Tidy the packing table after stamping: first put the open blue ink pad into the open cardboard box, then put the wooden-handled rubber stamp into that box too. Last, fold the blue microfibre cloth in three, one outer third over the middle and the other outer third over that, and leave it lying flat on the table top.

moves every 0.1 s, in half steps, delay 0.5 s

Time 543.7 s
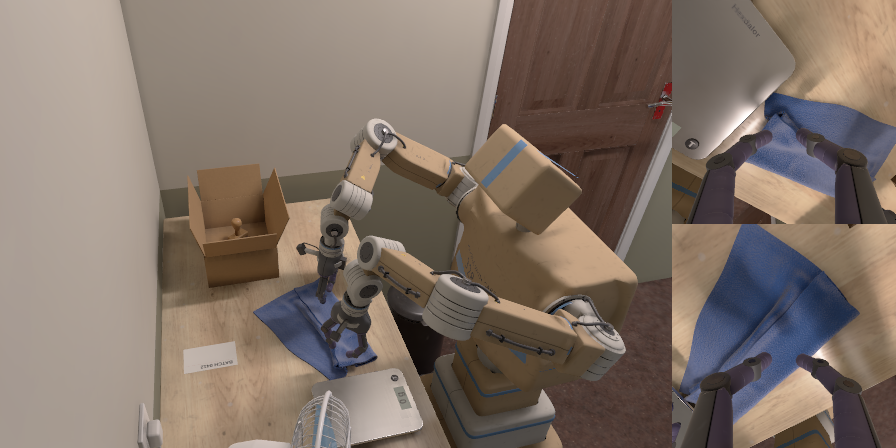C536 R498745506495600502540500592027t500478646i500522647e526659550 L506746463484598508409482538027t500522646i500479647e554668418

R526498472486534487500 L494498502509466495500
R526498474486536487500 L492498500509464495500
R526498474484536488500 L492498500511464495500
R525508477485534490500 L490498501512464497500
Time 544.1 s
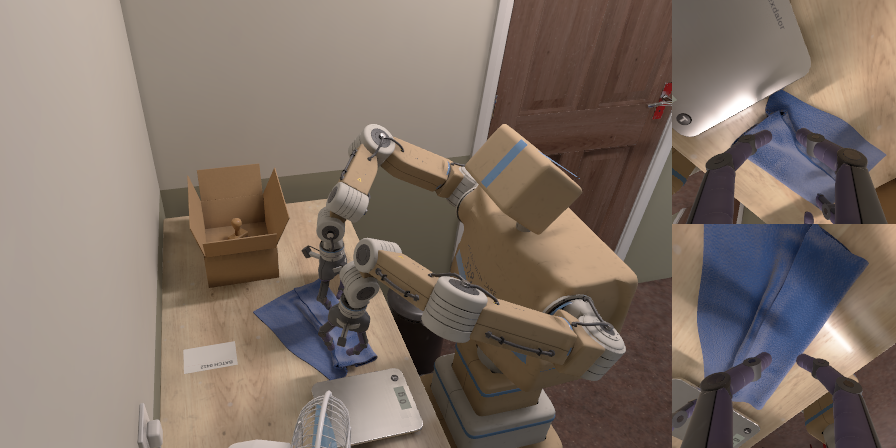C536 R503745500506600495563500578028t500478646i500522647e524663551 L505746463486598511402485512027t500522646i500478647e554668418

R523528479487528491500 L488500501512464499500
R517546485490518494500 L488500501510464499500
R510558491495508497500 L486500502512464499500
R505556496 L484500502512464499500
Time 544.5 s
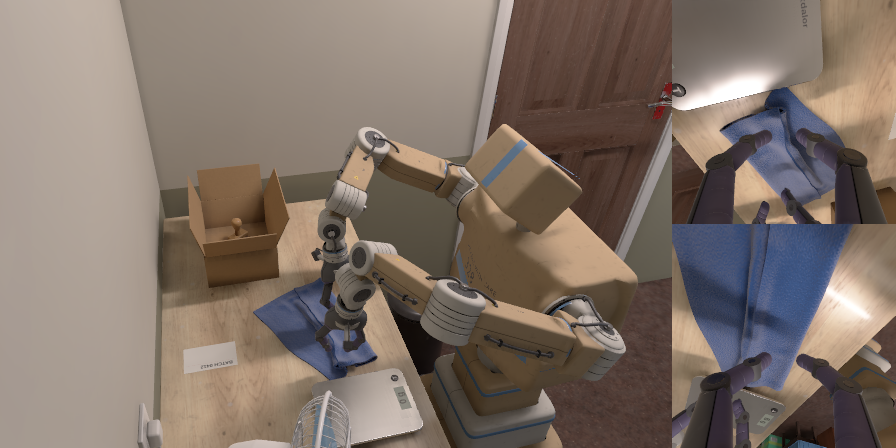C536 R508745494513598483580500560028t500478646i500522647e521668556 L503746463487598515402489486027t500522646i500478647e553671418

R504542499 L484500500510464499500
R502524501 L484500500511464501500
L484500502511464501500
L484498502511468501500
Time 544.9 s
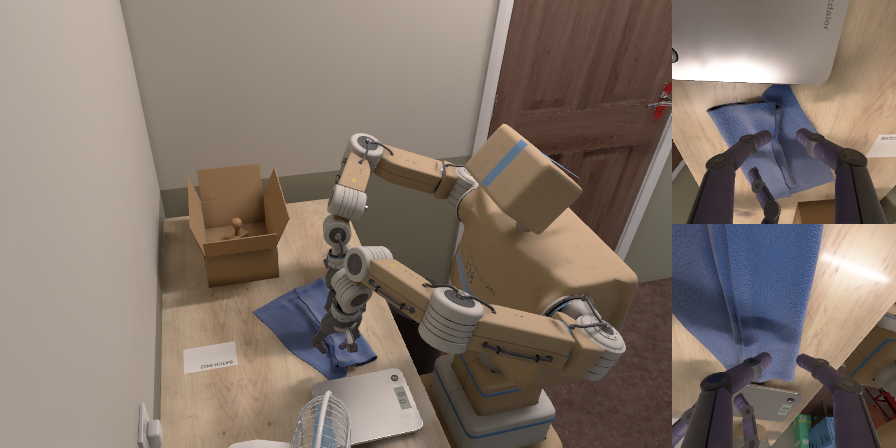C536 R511750490514595473589500546028t500478646i500522647e519674560 L501746464485597519407492464027t500522646i500478647e553673416

R502498499 L486500502509472502500
L492498500505482503500
L498498501502490501500
hold
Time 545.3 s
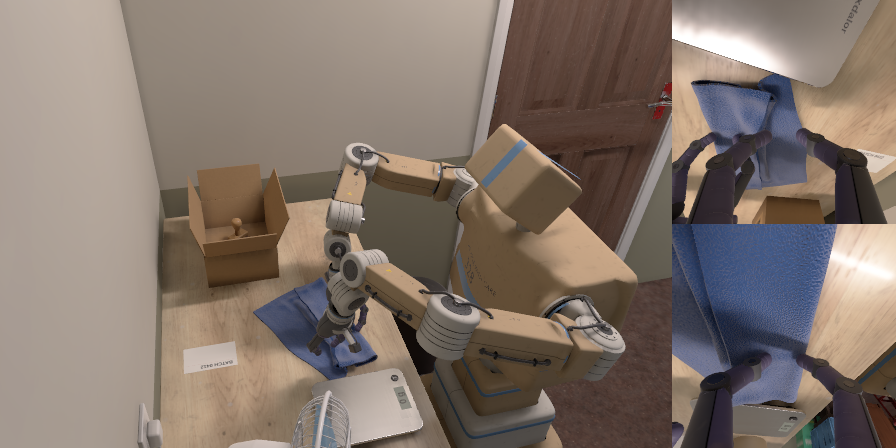C536 R511760490514595472589500545028t500478646i500522647e518680560 L496747464479595522422497438027t500522646i500478647e552676414

hold
L504498499
hold
Rt500499500
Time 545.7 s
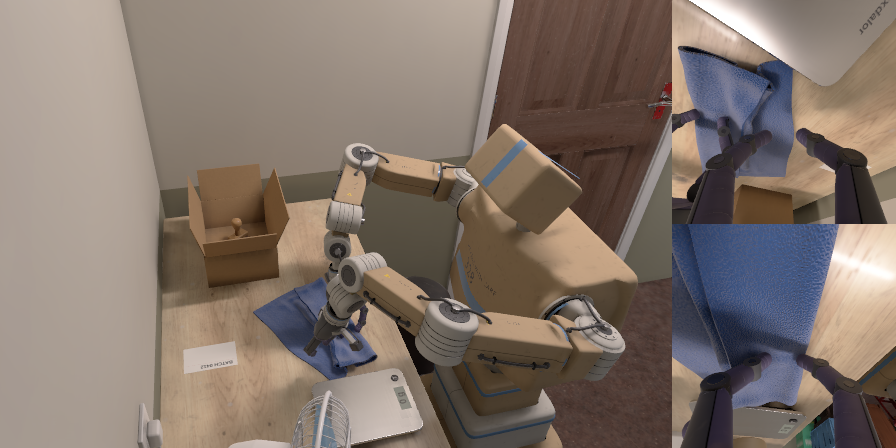C536 R511760490514595472589500545027t500478646i500522647e518680560 L493747465475594523434500425027t500522646i500478647e552678414

L504506499t500499500i500501500
L502518501
L501534502500498500500
L501542502
L501544504
L503538503
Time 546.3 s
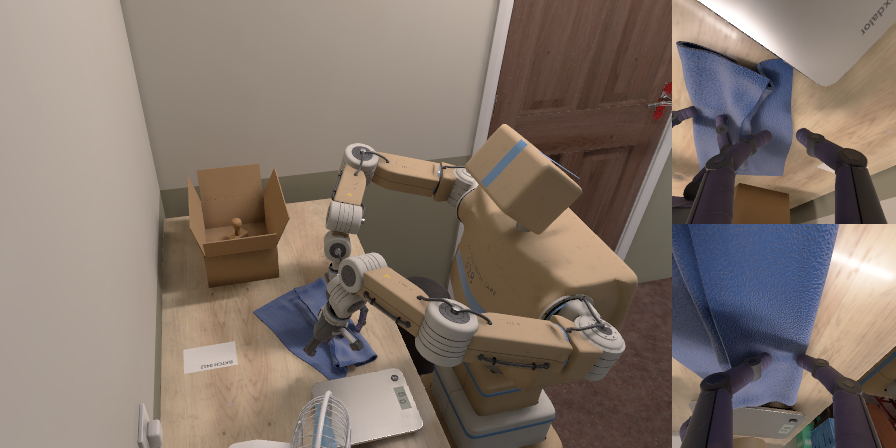C536 R511760490514595472589500545028t500478646i500522647e518680560 L493747465474594523434500425027t500522646i500478647e551678414

Ri500500499 L504530501501498502500
L504524501
L506516500t500495500i500505500
L505506503500500500500
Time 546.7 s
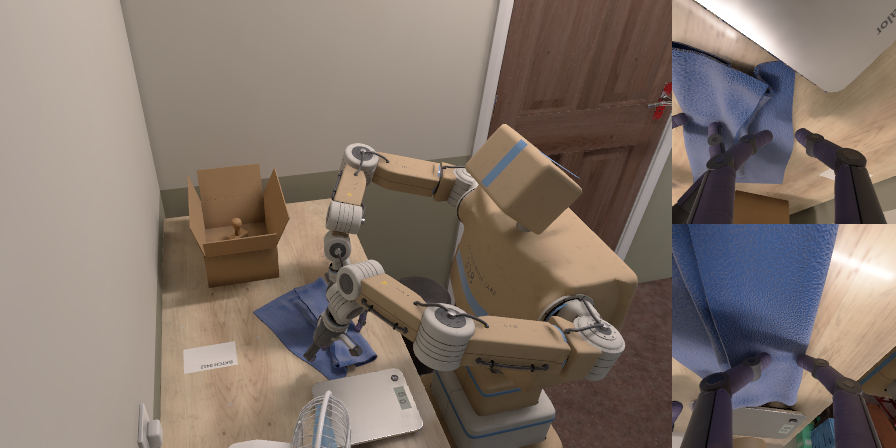C536 R511760490514595472589500545028t500477646i500522647e518680560 L493755465474594522435500424025t500521646i500479646e550684414

Ri500500501 L507502502t500495500
Rt500503500i500498500 L507502504t500495500i500504501
Rt500506498i500493498 L507502504t500495500i500504501
Rt500506498i500492498 L508502506t500494500i500504501
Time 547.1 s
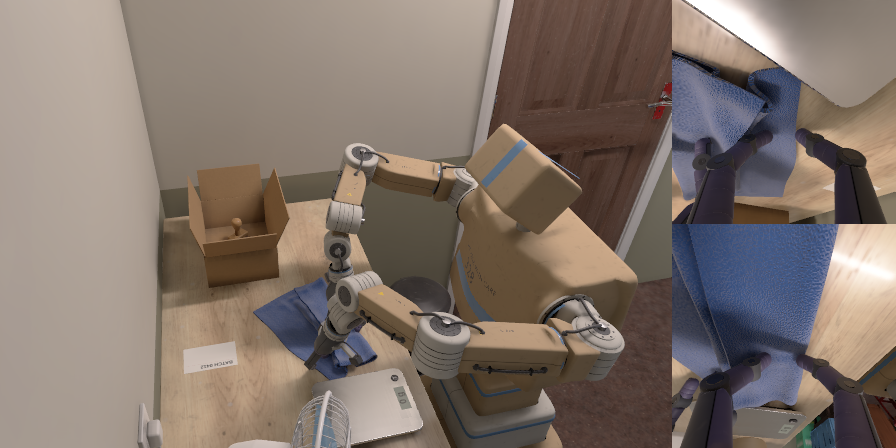C536 R511760490514595473589500545028t500477646i500522646e518680560 L493761466474594522435500424025t500521646i500480646e550687414

Rt500504499i500495499 L507502504t500494500i500505500
Rt500501500i500499500 L510502506t500494499i500505500
Rt500500501i500501501 Lt500493499i500505500
Ri500502501 Lt500497499i500505500
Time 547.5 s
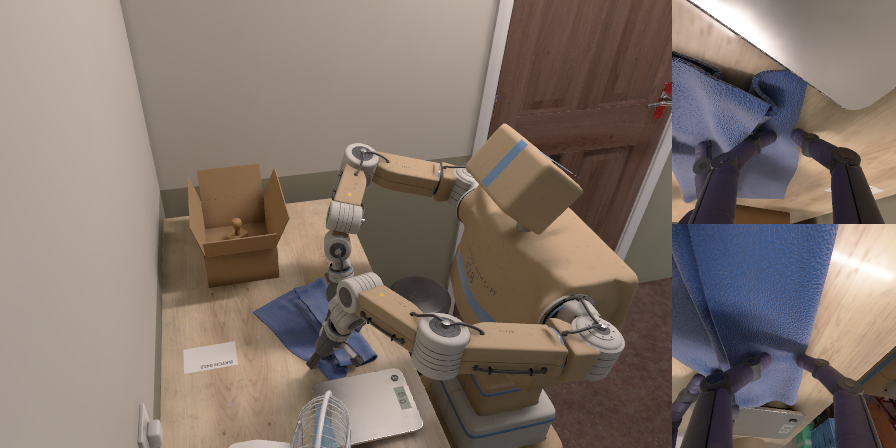C536 R511760490514595472589500545026t500479646i500521646e518680560 L493761467474594522435500424013t500515646i500485646e550687414

Rt500499501 Li500502499
Lt500486494i500518492
L502500499499502498500t500475487i500531482
Ri500501501 L497490497500506500500t500469481i500540472
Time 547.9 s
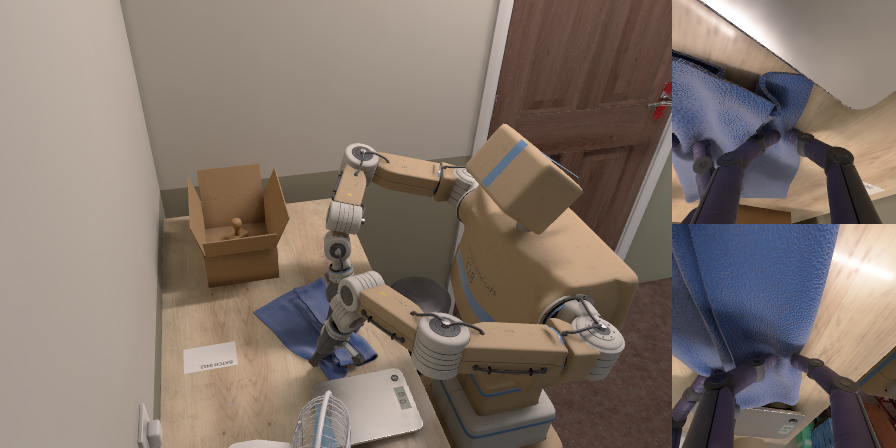C536 R511760490514595473589500545016t500483645i500515645e518680560 L494761468473594522435500424005t500511647i500489647e550687414

L492484494500510500500
L490484492498510501500t500474485i500536476
L488488493497512503500t500480489i500529483
L483492492495518505500t500486493i500520490
L479496491496522507500
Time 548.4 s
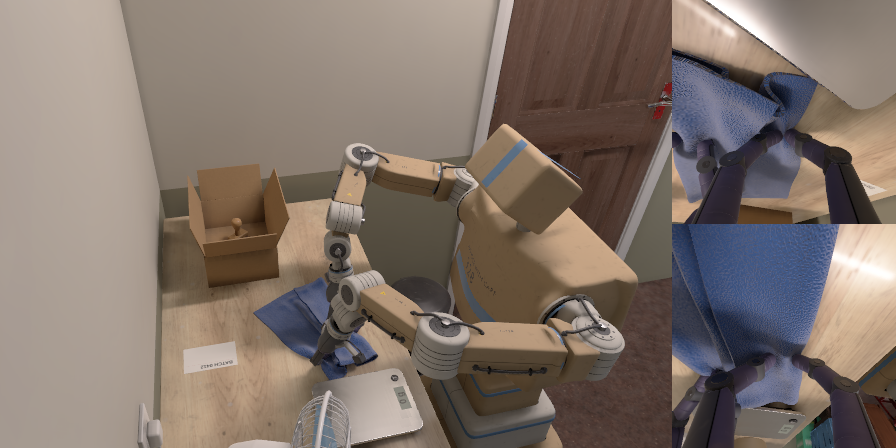C536 R511760490514595472589500545018t500482646i500517646e518680560 L494761468474594522435500424000t500508646i500491646e550687415

L478496489494522508500
L478496489494520508500
L479496491494520508500
L483498492496518507500
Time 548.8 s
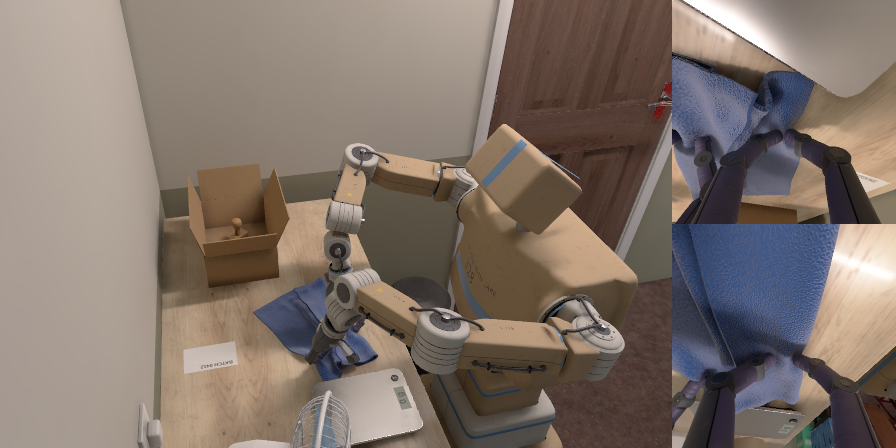C536 R511760490514595472589500545019t500482646i500518646e518680560 L491759467475594523429498430000t500508646i500491646e550685417

L486498494498516507500
L490498492497512505500
L493498496499510504500
L497498497499506504500
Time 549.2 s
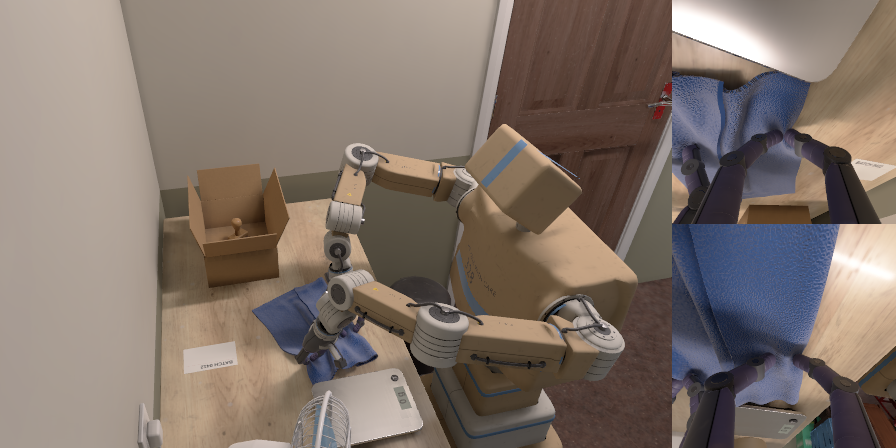C536 R511760490514595473589500545019t500482646i500518646e518680560 L486759465474594523419492442000t500508646i500491646e550684420

L501498496
hold
L504496499500500500500
L504498499
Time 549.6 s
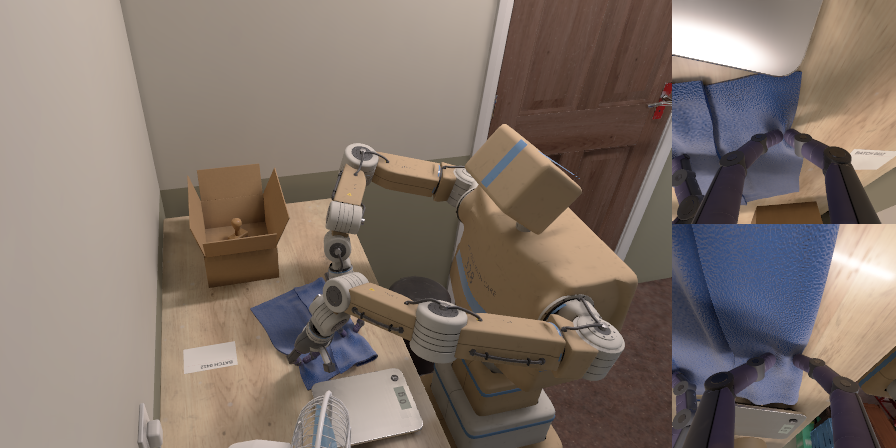C536 R511760490514595473589500545019t500482646i500518646e518680560 L482759464473593524414487451000t500508646i500491646e550685421

L504498499
hold
hold
R502478499
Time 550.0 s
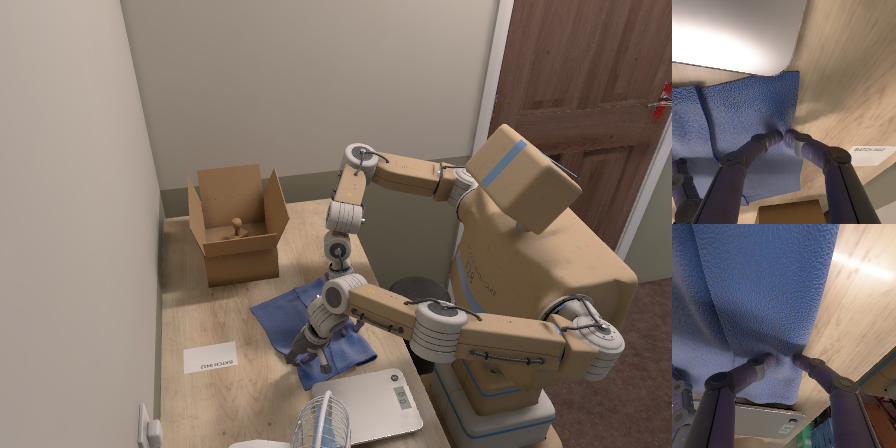C536 R511760490514595472589500545019t500482646i500518646e518680560 L482759464472593524413486453000t500508646i500491646e550685421

R498458499
R485446504503490503500
R472446510508476506500t500495500i500504500
R450458516513460509500
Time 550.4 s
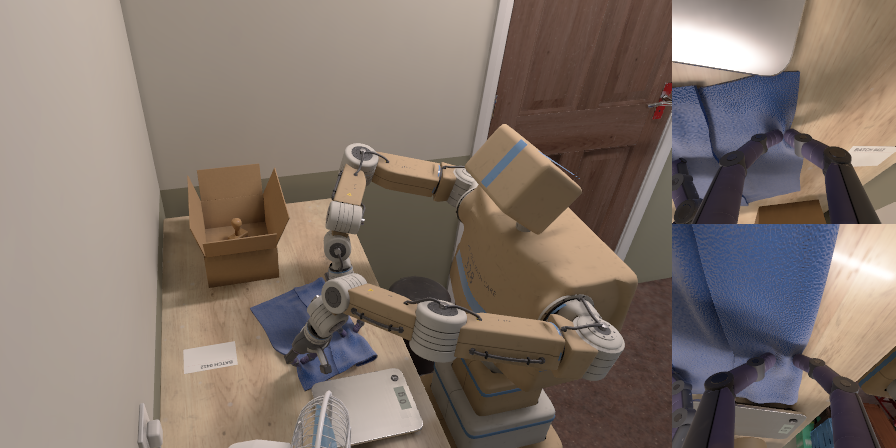C536 R511760490514595472589500545019t500482646i500518646e518680560 L482759464472593524413486453000t500508646i500491646e550685421

R435472520515450510500
R427482522516444514500
R423486523515442519500
R421492524514440521500
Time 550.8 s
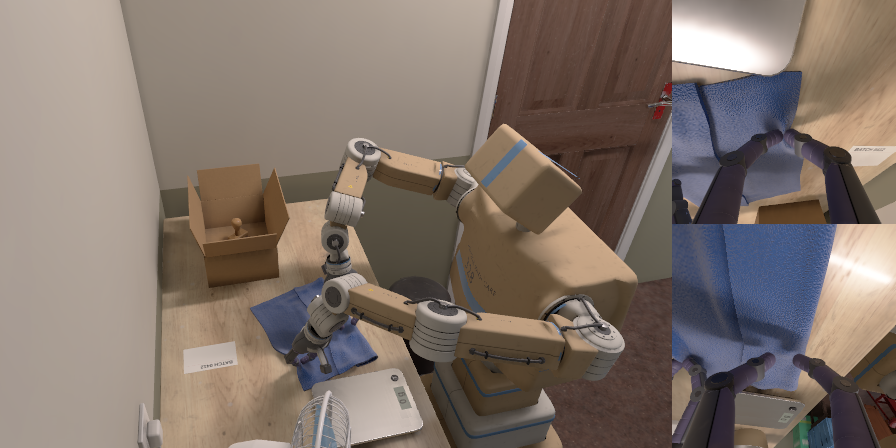C536 R508751491514596476586500552021t500481646i500518646e519674558 L482759464472593524413486453000t500508646i500491646e550685421

R424496525510440522500
R422502527508440523500
R422506527507440525500e500528469
R424510527505440526500e490538486
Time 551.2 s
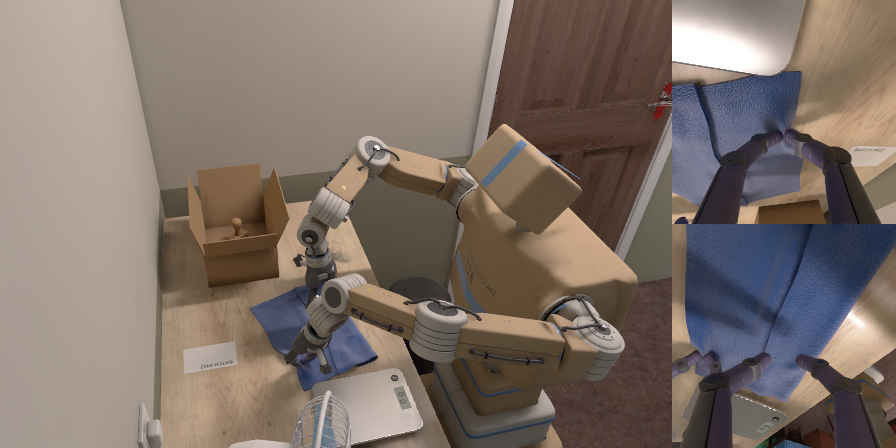C536 R493747496512599491560500580028t500477646i500522646e524667541 L482759464472593524413486453000t500508646i500491646e550685421

R425512529502440524500e484538502
R427510530500442523500e483534513
R431506527498444523500e484526523
R437506526496450522500e485522529
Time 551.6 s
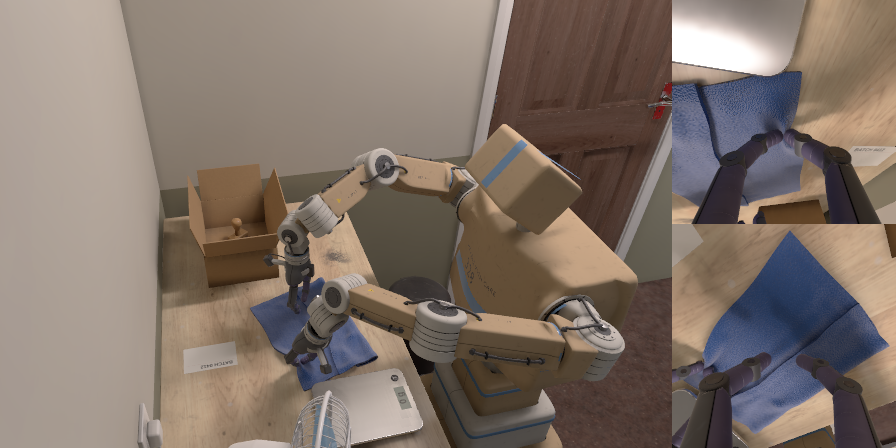C536 R476747502499600500522501598028t500477646i500522646e526669532 L482759464472593524413486453000t500508646i500491646e550685421

R446506523495456518500
R467502515497472511500
hold
R502498499499498502500
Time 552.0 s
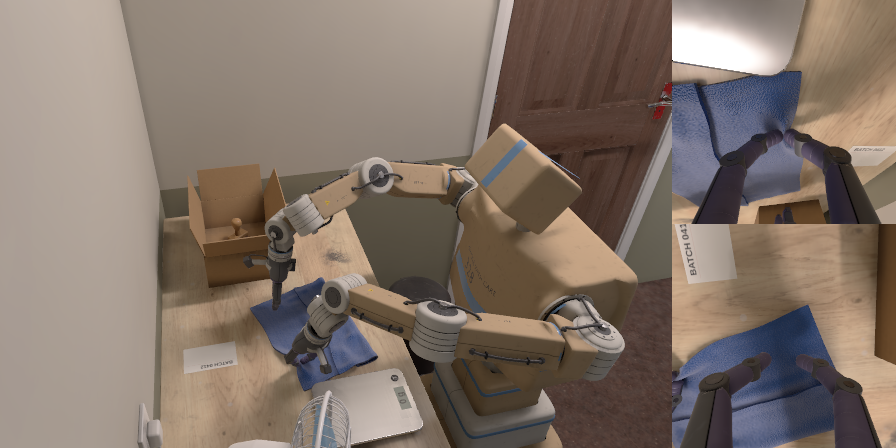C536 R459750507483599496481500598028t500477646i500522646e523674535 L482759464472593524413486453000t500508646i500491646e550685421

hold
hold
R504496501500500500500
hold
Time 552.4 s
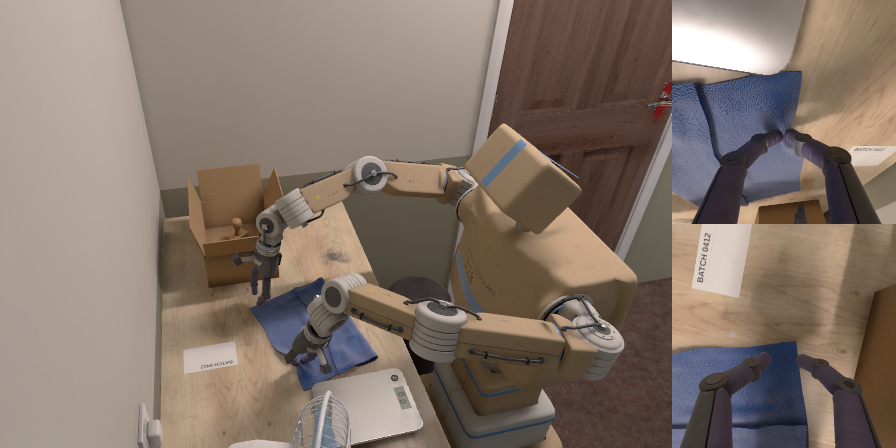C536 R451751510477597490460500592028t500477646i500522646e521676539 L482759464472593524413486453000t500508646i500491646e550685421

hold
hold
hold
R509498502
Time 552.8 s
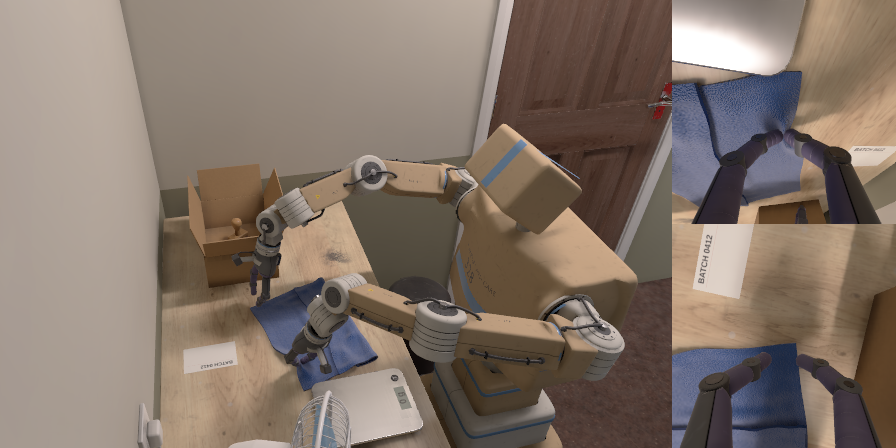C536 R451751510476597489460500592028t500477646i500522646e521676540 L482759464472593524413486453000t500508646i500491646e550685421

R511498503
hold
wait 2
R502518501
R503538503e490538494
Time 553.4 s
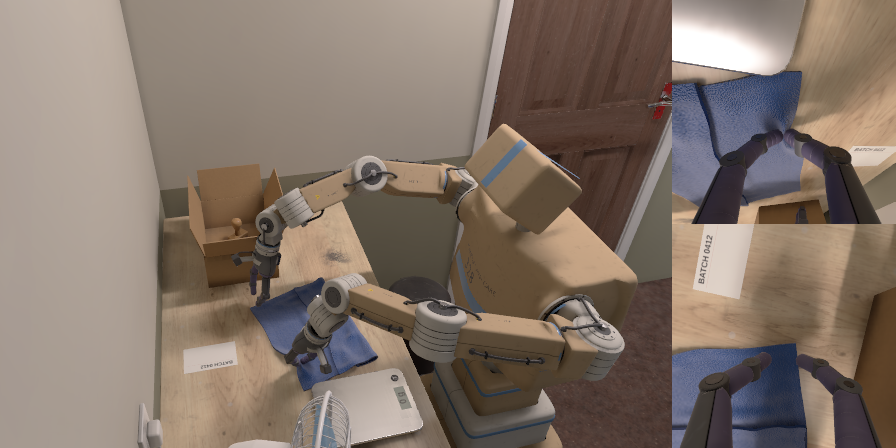C536 R451751510477597490460500592028t500477646i500522646e521676541 L482759464472593524413486453000t500508646i500491646e550685421

R502544501
R502536501
R504528501
R506520500t500504500i500495500
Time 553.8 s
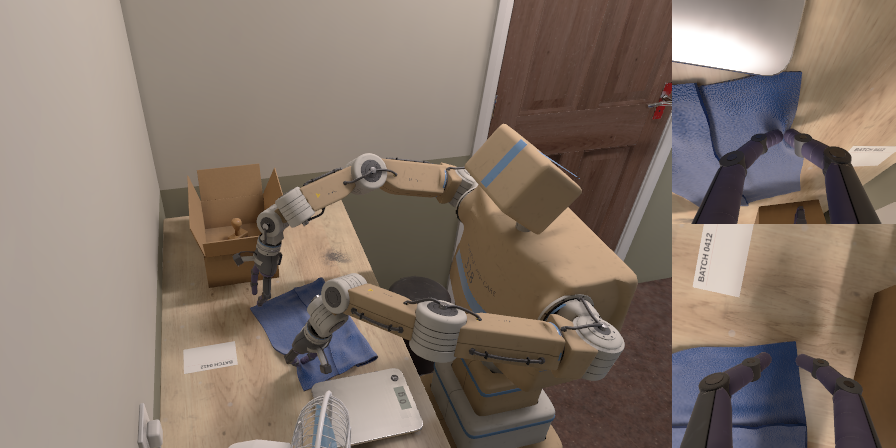C536 R451751511476597489460500592028t500477646i500522646e520676541 L482759464472593524413486453000t500508646i500491646e550685421

R508510498
R507502496t500504500
R509502494t500504500i500496500
R509502494t500504500i500496500
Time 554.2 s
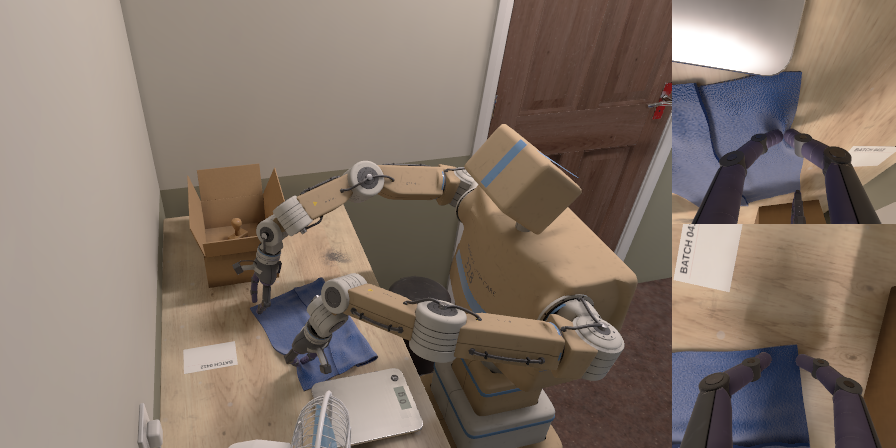C536 R451760511477597490460500592028t500477646i500522646e519682541 L482759464472593524413486453000t500508646i500491646e550685421

R509502494t500504500i500496500
R509502494t500503501i500496501
R511502493t500503501i500496501
R511502493t500503500i500496500
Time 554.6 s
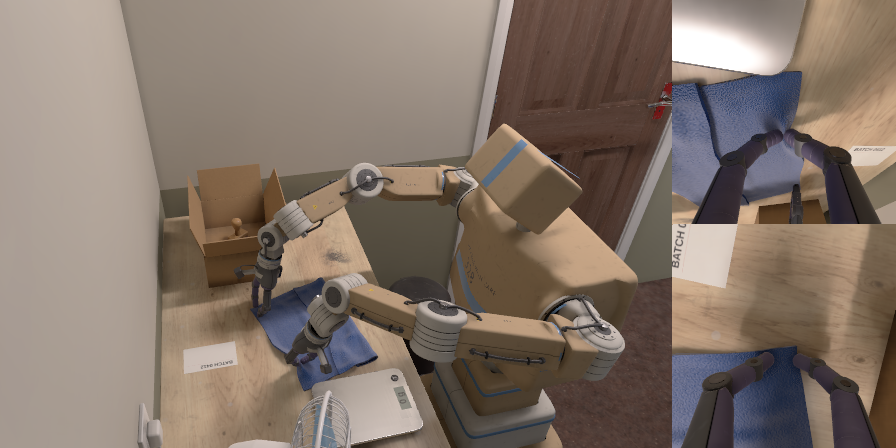C536 R451761510476597489460500592019t500481646i500517646e519683541 L482759464472593524413486453000t500508646i500491646e550685421

Rt500504501i500495500
R507502496t500504501i500495500
Rt500504500i500495500
R506502500t500506500i500498500
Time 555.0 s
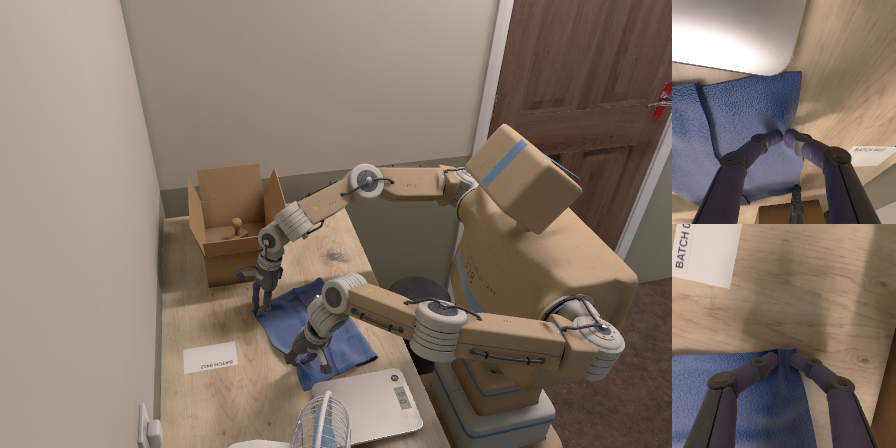C536 R451761509476597489460500592010t500487646i500513647e519682540 L482759464472593524413486453000t500508646i500491646e550685421

R507498502501500502500t500502499i500496498
R507490504499500502500t500511495i500482492
R510484508498500507500t500521488i500467481
R512474507494500510500t500527483i500460473
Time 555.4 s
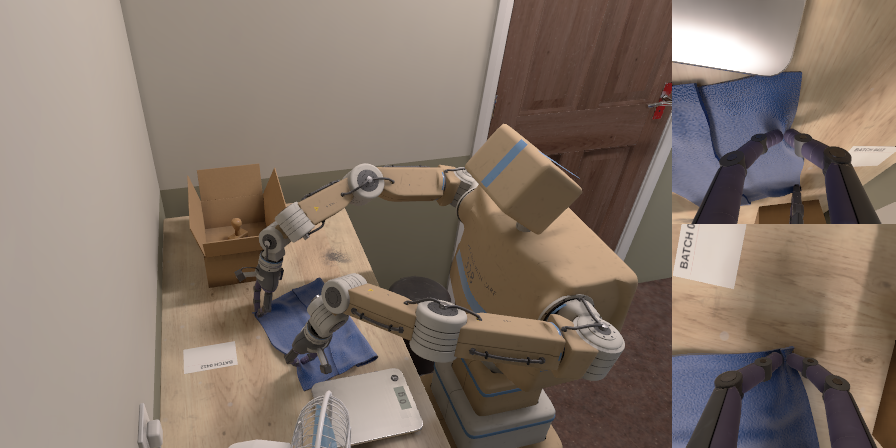C536 R452761508476597489460500592003t500491646i500511647e519682540 L482759464472593524413486453000t500508646i500491646e550685421

R511478503496500507500
hold
R504496499t500526484
hold
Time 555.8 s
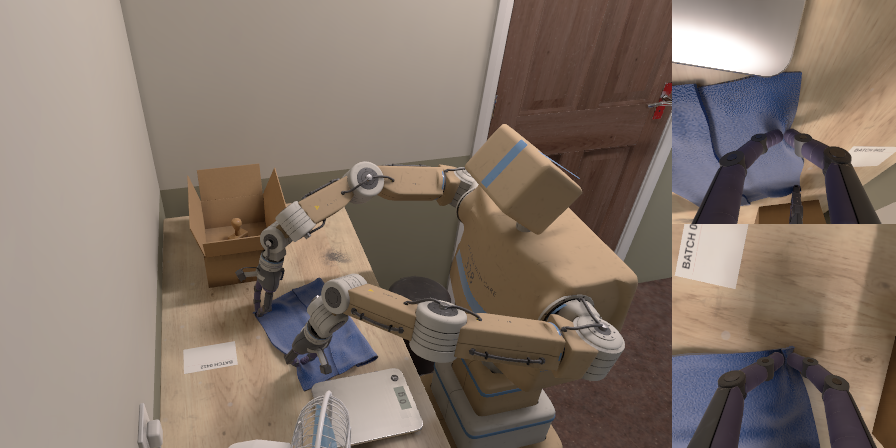C536 R452760508475596489460500592001t500492646i500510647e519680544 L482759464472593524413486453000t500508646i500491646e550685421

hold
R506496500501500502500
hold
R507492502499500504500 L506490500
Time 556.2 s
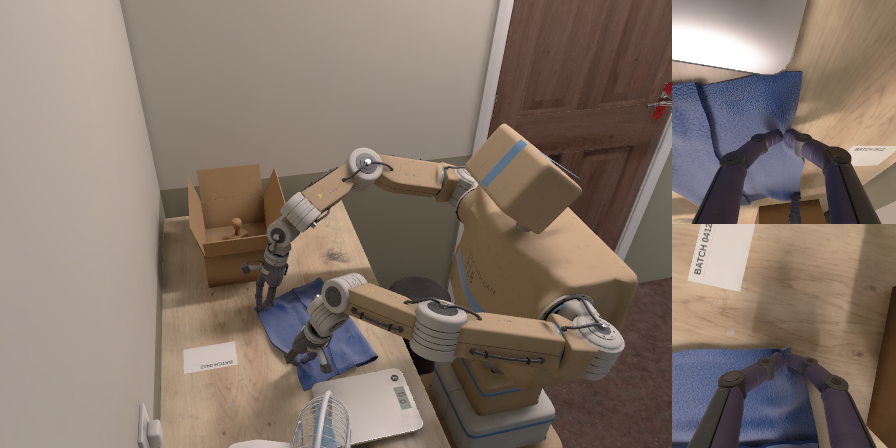C536 R453757509471595487460500592000t500493646i500510647e519677548 L482759464472593524413486453000t500508646i500491646e550685421

R510480506496498509500 L510478506501500504500
R516470512494498514500 L516466512500500506500
R523464516492498517500 L525462514498500509500
R530464519490498517500 L532462518499500511500
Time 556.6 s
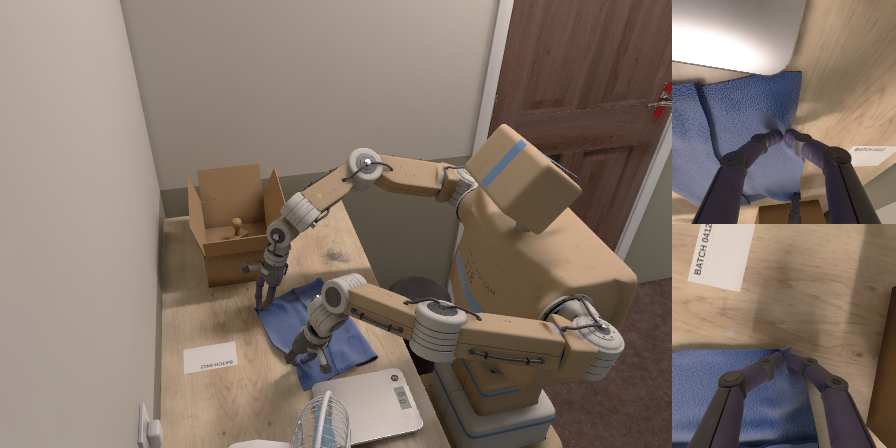C536 R453757509470595487460500592000t500493646i500510647e519677549 L482759464472593524413486453000t500508646i500491646e550685421

R537466521491498519500 L539466521501498510500e508474475
R546470525489498522500 L546470523500498508500e509474479
R553474527491498519500 L552478523498498509500e506486484
R557482528491498519500 L554484525499500511500
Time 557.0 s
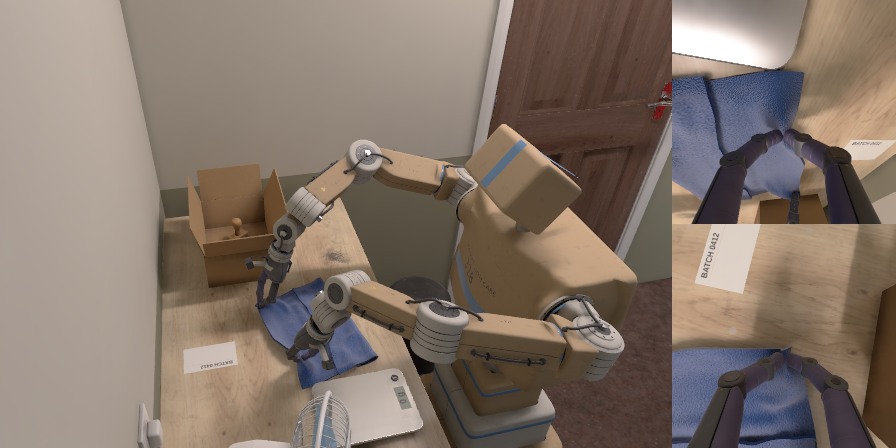C536 R455753510463592484459500591000t500493646i500510647e520672560 L483754466469592524413483453000t500508646i500491646e550681418

R557492526491498519500 L554492523499500511500t500486493
R555502526490498517500 L554502523498498509500
R552510525492498517500 L552510523498498509500
R548518522492500517500 L548518522498498509500
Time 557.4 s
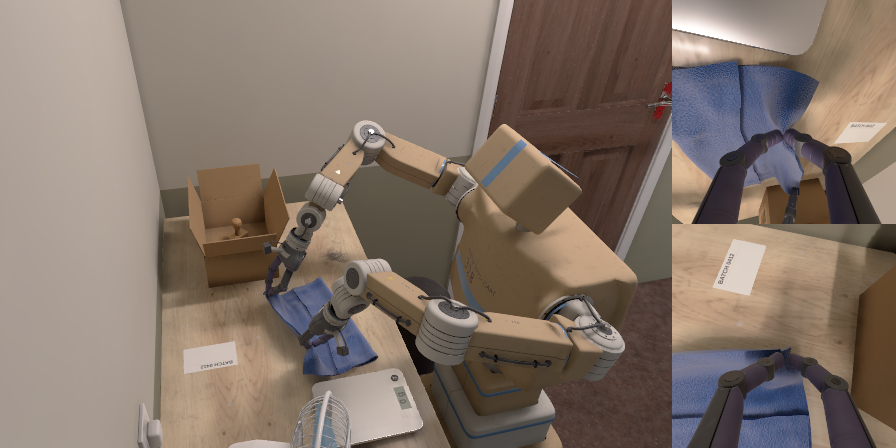C536 R462747515451584477458500591000t500493646i500510647e524669577 L491748470463590523415477452000t500508646i500491646e552676413

R543522519492500517500 L543522519498500509500
R535528515494500514500 L535528515500500506500
R532532512494498514500 L533532514500500506500
R523528508494500510500 L523526508
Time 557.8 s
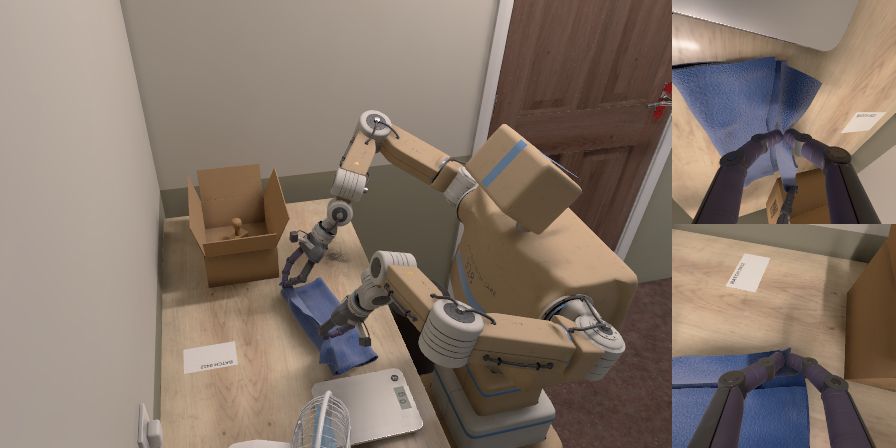C536 R472746520441576472457500590000t500493646i500510647e528670588 L500747474456587522418471452000t500508646i500492646e552676411

R514514506 L514514505
R506502500499500502500 L506504500
hold
L502498499501500502500
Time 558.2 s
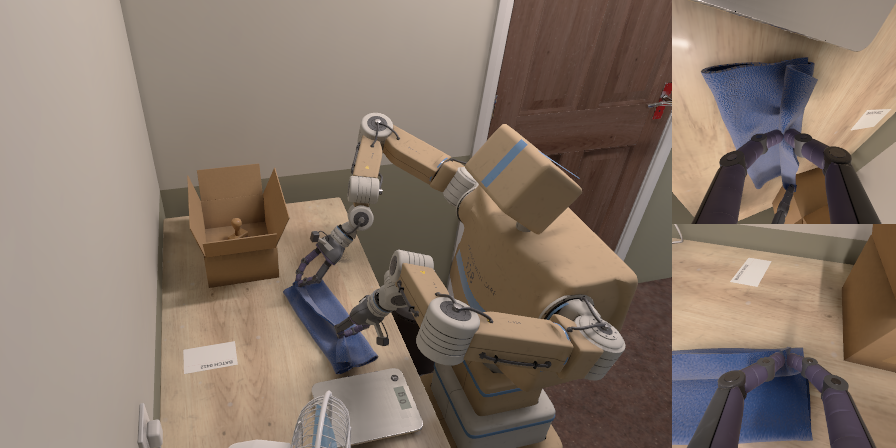C536 R481751525432566467457500590000t500493646i500510647e531680598 L509753479451584521420465451000t500508646i500492646e551679415

hold
hold
L503496497
hold
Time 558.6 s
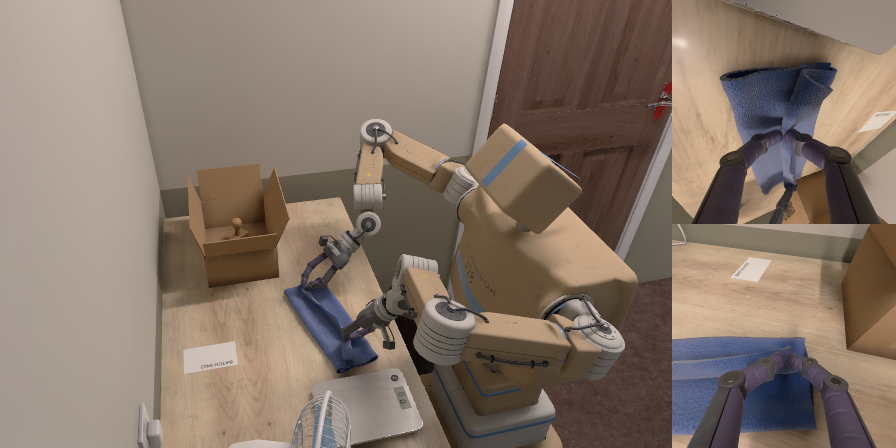C536 R483754526430563466457500590000t500493646i500510647e531683601 L511756480450584521420464451000t500508646i500492646e551680416

hold
hold
hold
R499496496
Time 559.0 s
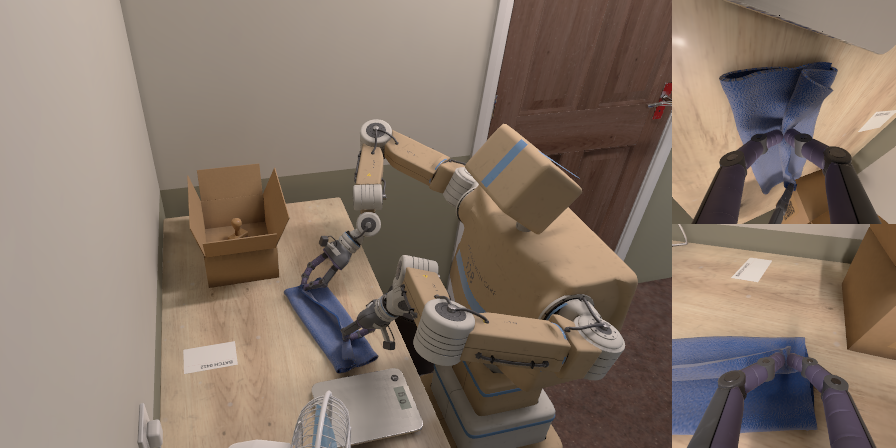C536 R483754526430563466457501590000t500493646i500510647e531683601 L511756480449583521421464451000t500508646i500492646e551680416

hold
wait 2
R511492503503500497500 L504496501501500498500
R519488507504500493500 L507494502
R521488507506500490500 L509492502501500496500
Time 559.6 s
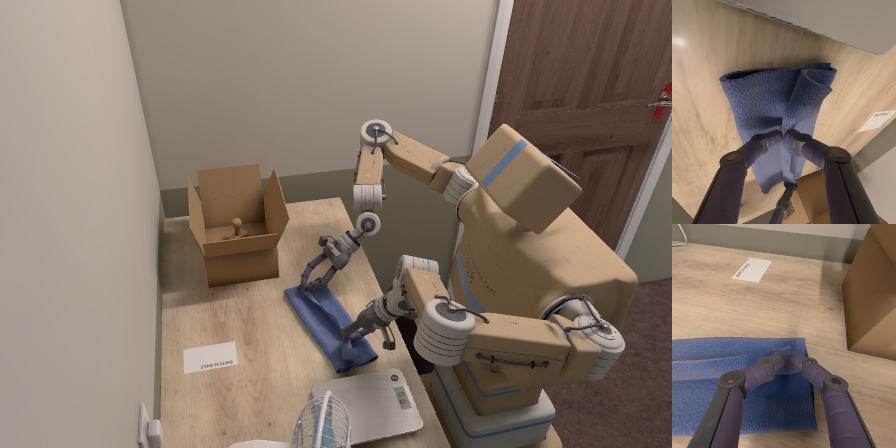C536 R482754525430563466457501590000t500493646i500510647e531683600 L511756480449583521421464451000t500508646i500492646e551680416

R517492508505500488500i500461474 L509494502503502495500i500519491
R510494506507500488500t500514491i500474484 L504496501505502495500t500493496i500511494
R505496503506500490500t500492498i500501496 L504496499504502493500t500507499i500495499
R504496499504500493500t500476500i500521499 L506496498504502491500t500516500i500484500
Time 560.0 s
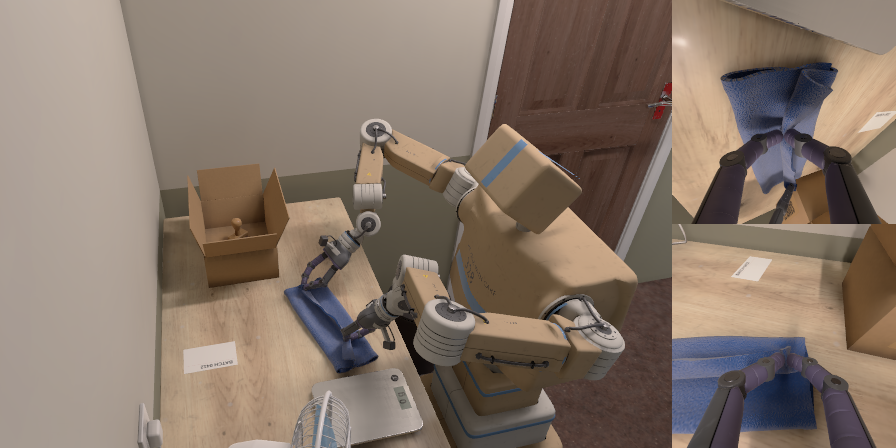C536 R484754526432565467456500590000t500493646i500510647e531681600 L512756480450584521420465451000t500508646i500492646e551680416

R504496501503502495500t500474501i500526501 L511496501505504488500t500517500i500482501
R506494500505502495500t500480501 L518496504507504488500i500487501
R507496502504500493500t500493500i500510500 L522496504507502488500t500504500
R511496503506500490500t500499500i500502500 L526498505507502488500
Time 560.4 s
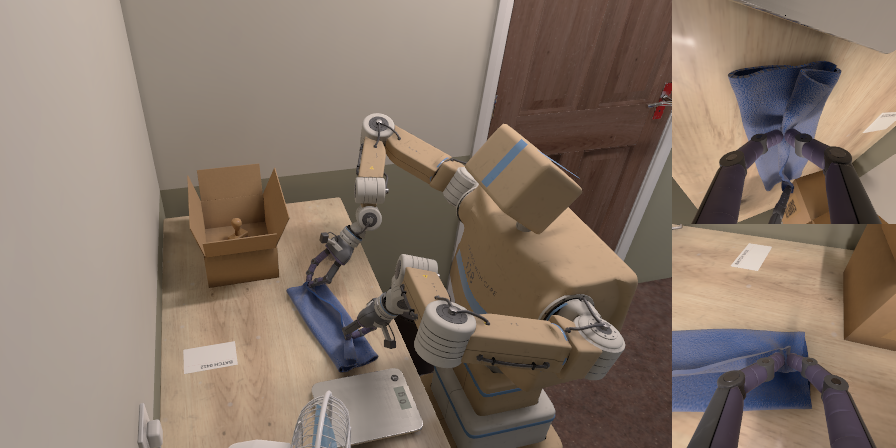C536 R486753528437571469456500590001t500491645i500509646e532677599 L513755481454586523418469451002t500510645i500491646e551680414

R515496508507500488500t500501500 L529498507506504486500
R519492509508500485500 L531496506505504488500
R522490513508500483500 L531494506504502491500
R525484514507500481500 L528492505e502490499
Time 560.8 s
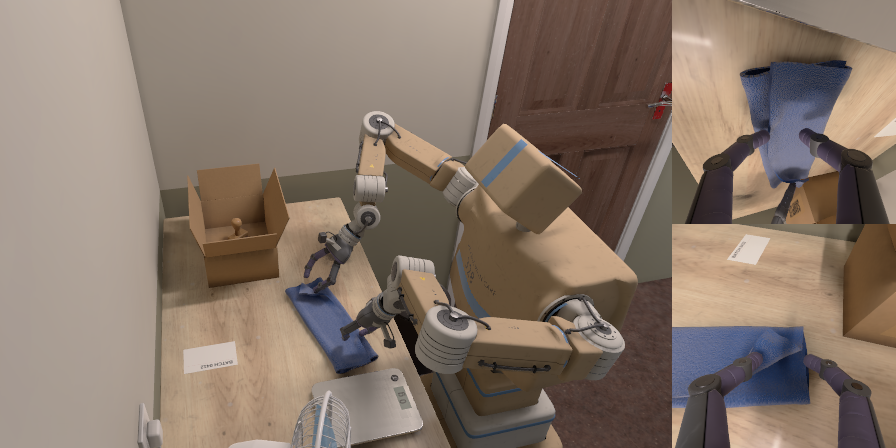C536 R487753528440575471457500590051t500465646i500533647e531675597 L515755482462588528415478452035t500526646i500475646e551681411

R525478514509500481500 L526486503
R520466511510500483500 L521472502502500501500
R517454508510500483500 L517458502504502501500
R512446505510500483500 L512446497504502501500
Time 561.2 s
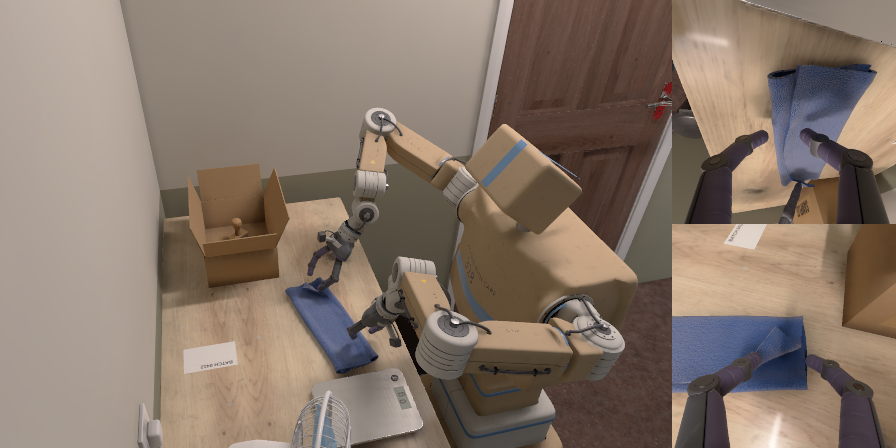C536 R490752530448582475457500590050t500466646i500533647e532671596 L521755483470590532413487453035t500526646i500474646e551682410

R507444502508500483500 L507442496504500501500
R504462499506500490500 L503458497
R503480497503500495500 L503480497501500502500
R502494499 L502494499
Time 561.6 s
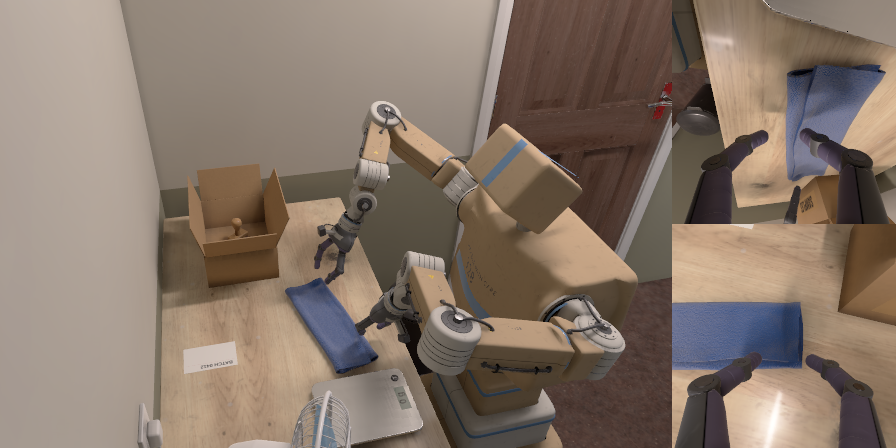C536 R494747533459589480457500590050t500466646i500533647e535665596 L525750484470589533413488453035t500526646i500474646e552678409

hold
hold
hold
R507484502501500498500 L509484487501500498500
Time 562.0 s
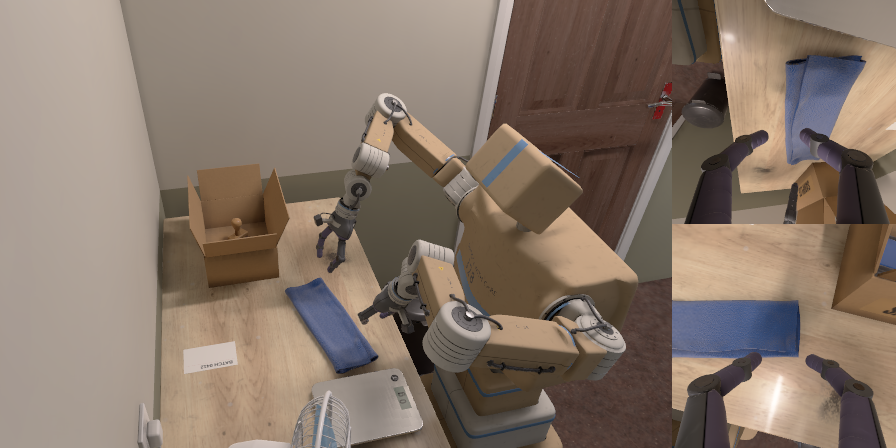C536 R495739534466593484456500590050t500466646i500533647e536661594 L526742484469588535413488453035t500526646i500474646e554673407

R510466508503500495500e512480497 L515468477
R516444512506500490500e520468497 L523446463503502497500
R519432518507500488500e523464494 L529432453503502495500
R521424517506500486500 L531426446502502493500e541454445
